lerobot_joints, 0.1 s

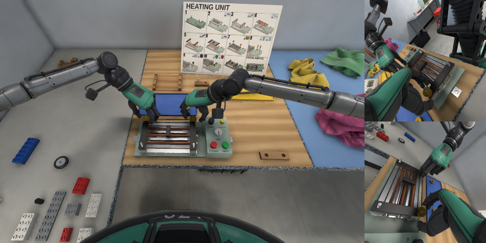R joints 69 42 -89 98 78 -42 -15, 465 -45 864, 0 -2 -100, 38 92 -1, 40, tips 15 21 124, 22 77 126, 6 73 125, -10 41 65, -22 40 58. L joints 67 41 -81 78 110 -72 -86, 462 135 864, 0 1 -100, 38 93 1, 37, tips 15 -21 124, 23 -72 125, 6 -72 125, -10 -41 64, -21 -39 57. Torso joints 318. Base. Head 0 52. Camera 100 0 1363, 57 0 -82, 0 -100 0
{"right_j1.pos": 68.6, "right_j2.pos": 42.5, "right_j3.pos": -88.7, "right_j4.pos": 97.7, "right_j5.pos": 77.8, "right_j6.pos": -41.8, "right_j7.pos": -14.7, "right_grip.pos": 41, "right_thumb_x.pos": 14.9, "right_thumb_y.pos": 20.6, "right_thumb_z.pos": 124.4, "right_index_x.pos": 21.8, "right_index_y.pos": 77.3, "right_index_z.pos": 126.2, "right_middle_x.pos": 5.8, "right_middle_y.pos": 73.3, "right_middle_z.pos": 125.2, "right_ring_x.pos": -9.9, "right_ring_y.pos": 40.8, "right_ring_z.pos": 65.0, "right_little_x.pos": -21.8, "right_little_y.pos": 39.6, "right_little_z.pos": 58.5, "left_j1.pos": 67.3, "left_j2.pos": 41.3, "left_j3.pos": -81.3, "left_j4.pos": 77.7, "left_j5.pos": 110.2, "left_j6.pos": -71.8, "left_j7.pos": -85.6, "left_grip.pos": 38, "left_thumb_x.pos": 15.1, "left_thumb_y.pos": -20.5, "left_thumb_z.pos": 124.1, "left_index_x.pos": 23.4, "left_index_y.pos": -72.3, "left_index_z.pos": 124.9, "left_middle_x.pos": 6.3, "left_middle_y.pos": -72.4, "left_middle_z.pos": 124.9, "left_ring_x.pos": -9.9, "left_ring_y.pos": -41.1, "left_ring_z.pos": 64.4, "left_little_x.pos": -21.5, "left_little_y.pos": -39.5, "left_little_z.pos": 57.3, "t1.pos": 317.9, "forward.pos": 0.0, "left.pos": 0.0, "turn_left.pos": 0.0, "pan.pos": -0.1, "tilt.pos": 52.1}

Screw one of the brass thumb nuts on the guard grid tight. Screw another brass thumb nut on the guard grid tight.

{"right_j1.pos": 68.1, "right_j2.pos": 38.8, "right_j3.pos": -86.0, "right_j4.pos": 89.6, "right_j5.pos": 97.1, "right_j6.pos": -50.1, "right_j7.pos": -47.6, "right_grip.pos": 39, "right_thumb_x.pos": 14.8, "right_thumb_y.pos": 20.9, "right_thumb_z.pos": 124.4, "right_index_x.pos": 24.2, "right_index_y.pos": 71.3, "right_index_z.pos": 125.1, "right_middle_x.pos": 5.8, "right_middle_y.pos": 73.3, "right_middle_z.pos": 125.1, "right_ring_x.pos": -9.9, "right_ring_y.pos": 40.7, "right_ring_z.pos": 65.2, "right_little_x.pos": -20.8, "right_little_y.pos": 39.6, "right_little_z.pos": 59.3, "left_j1.pos": 65.9, "left_j2.pos": 49.1, "left_j3.pos": -82.1, "left_j4.pos": 88.7, "left_j5.pos": 106.5, "left_j6.pos": -56.9, "left_j7.pos": -66.0, "left_grip.pos": 38, "left_thumb_x.pos": 15.1, "left_thumb_y.pos": -20.5, "left_thumb_z.pos": 124.1, "left_index_x.pos": 23.4, "left_index_y.pos": -72.4, "left_index_z.pos": 124.9, "left_middle_x.pos": 5.9, "left_middle_y.pos": -72.1, "left_middle_z.pos": 124.8, "left_ring_x.pos": -9.9, "left_ring_y.pos": -40.7, "left_ring_z.pos": 65.0, "left_little_x.pos": -21.7, "left_little_y.pos": -39.4, "left_little_z.pos": 59.0, "t1.pos": 317.4, "forward.pos": 0.1, "left.pos": 0.0, "turn_left.pos": 0.0, "pan.pos": -0.1, "tilt.pos": 52.0}
